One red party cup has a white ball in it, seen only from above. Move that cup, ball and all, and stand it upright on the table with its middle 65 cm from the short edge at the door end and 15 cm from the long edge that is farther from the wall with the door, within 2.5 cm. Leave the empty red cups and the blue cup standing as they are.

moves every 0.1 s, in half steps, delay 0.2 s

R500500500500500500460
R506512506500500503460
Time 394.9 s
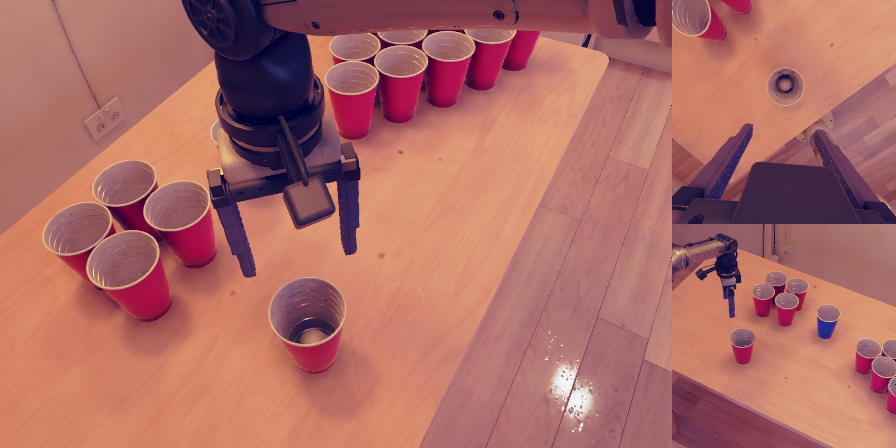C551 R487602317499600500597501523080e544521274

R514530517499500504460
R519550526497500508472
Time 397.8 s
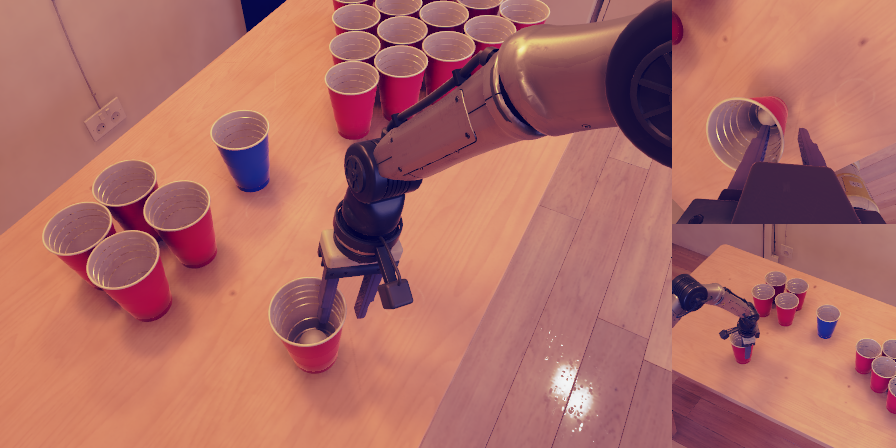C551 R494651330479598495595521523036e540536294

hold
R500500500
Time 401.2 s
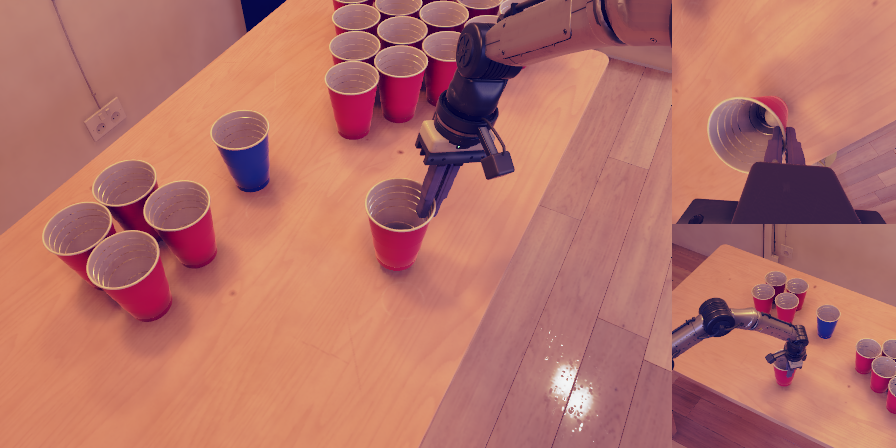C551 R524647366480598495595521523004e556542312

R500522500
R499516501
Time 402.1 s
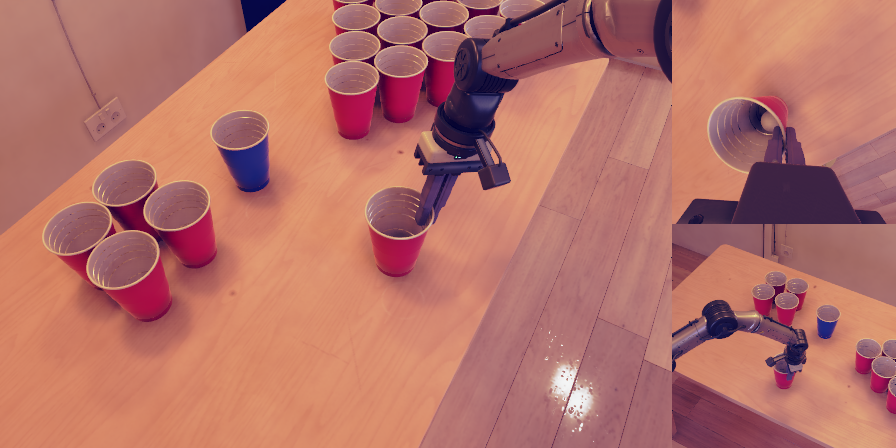C551 R523651366479598495595521523004e556545314

hold
R500490500500500500540
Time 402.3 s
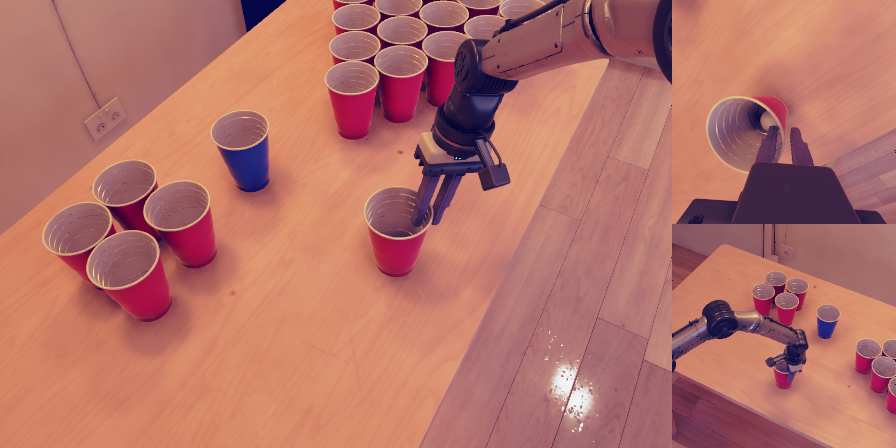C551 R523651366480598495595521523021e556545314

R503472500500500500540
R507454501500500500540
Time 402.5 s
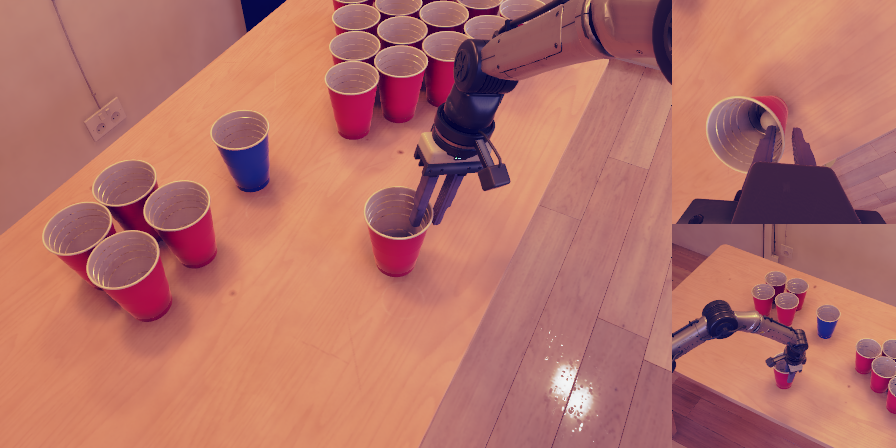C551 R523651366480598495595521523028e556544314

R508442500500500500531
R507434501
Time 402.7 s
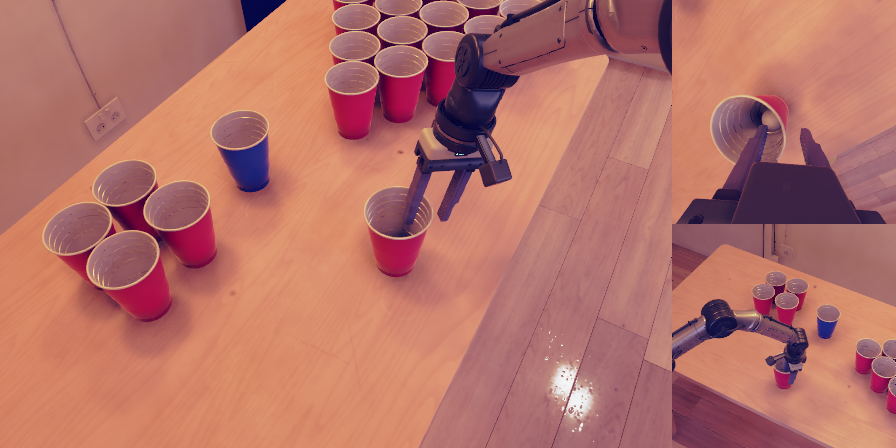C551 R524647366479598495595521523056e557542312

R507428504
R506428503
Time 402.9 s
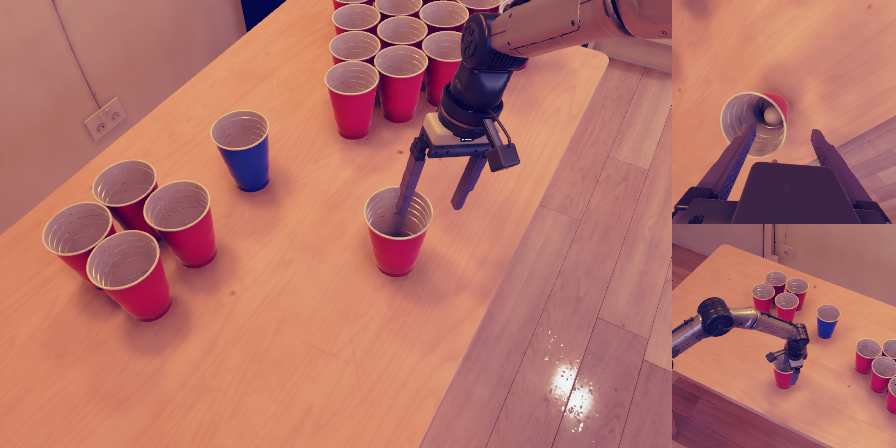C551 R525640366479598495595521523080e558538309

R504436501
R504456501
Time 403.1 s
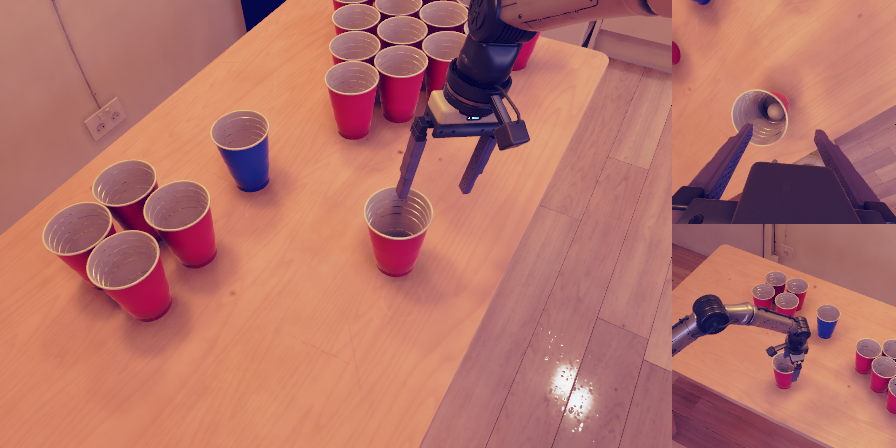C551 R526632367479598495595521523080e559535307

R501480501
R500496500
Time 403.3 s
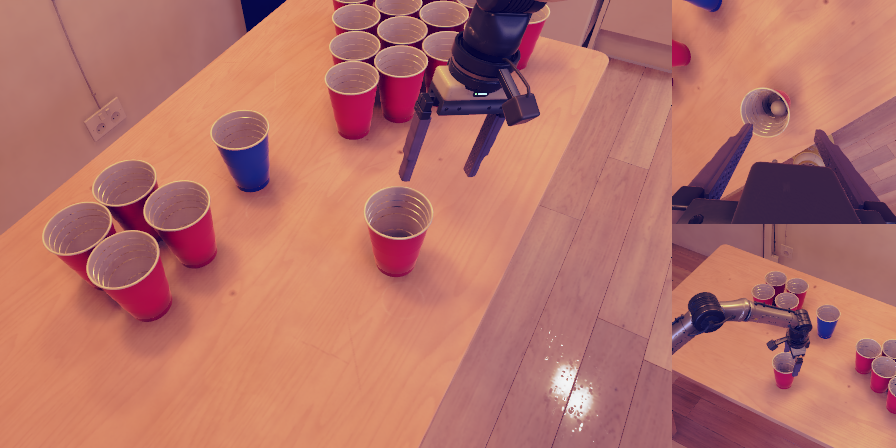C551 R526625367479598495595521523080e560533306

hold
hold
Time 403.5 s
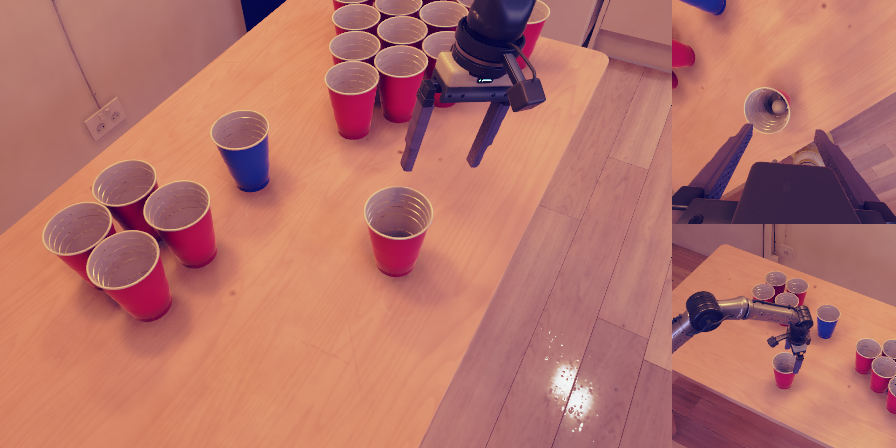C551 R526624367479598495595521523080e560533305

hold
hold
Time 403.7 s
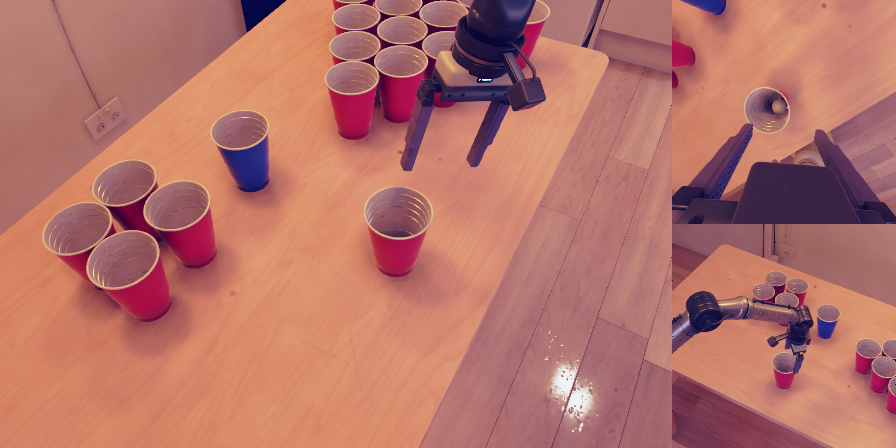C551 R526624367479598495595521523080e560533305

hold
hold
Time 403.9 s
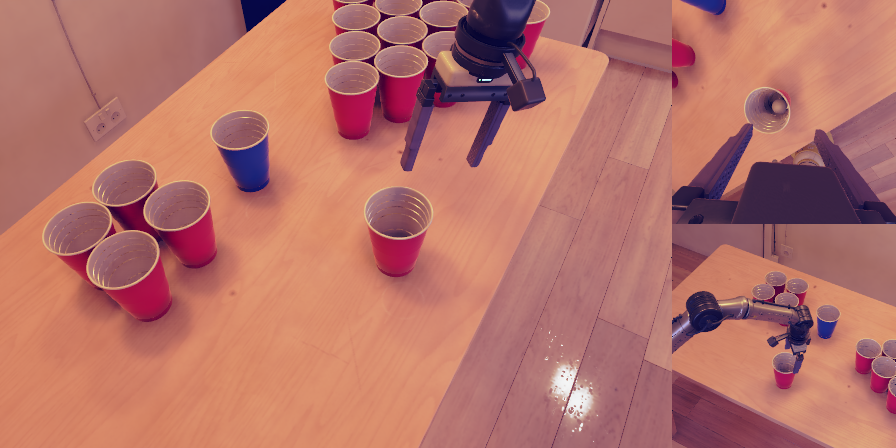C551 R526624367479598495595521523080e560533305

hold
hold
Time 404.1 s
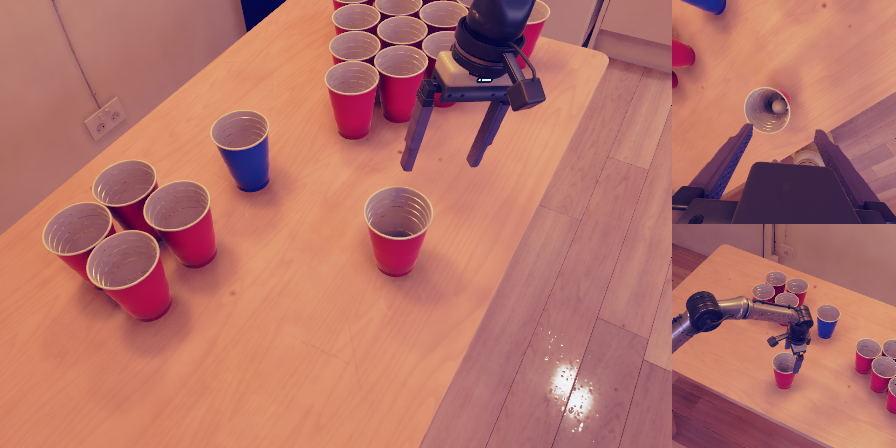C551 R526624367479598495595521523080e560533306

hold
hold
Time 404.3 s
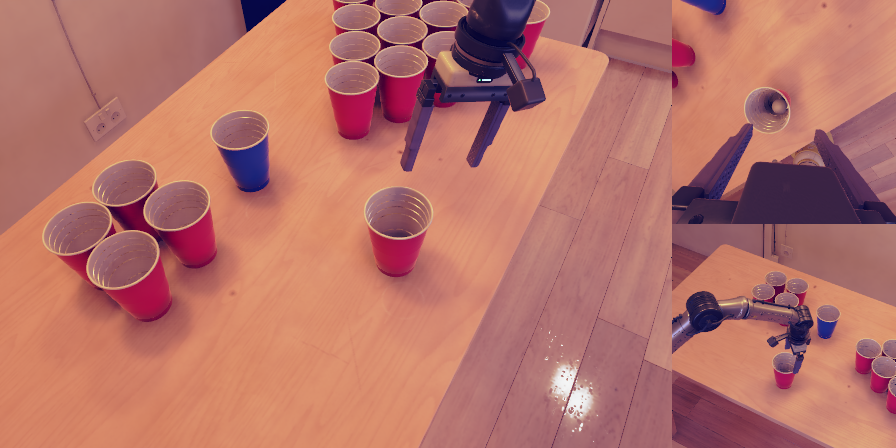C551 R526624367479598495595521523080e560533306

done
